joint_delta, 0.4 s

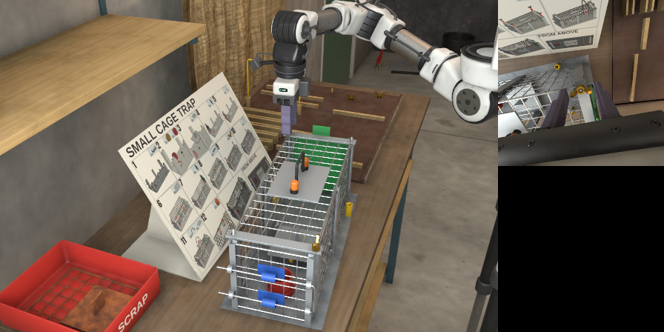R joints 33 105 -74 110 -70 99 -105, 636 186 182, 0 0 -100, 11 -99 0, 40. Torso joints 576. Base. Camera 265 1237 732, 35 -78 -51, -92 -40 -2

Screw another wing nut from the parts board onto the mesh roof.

R500502499499501498514460 B500500500
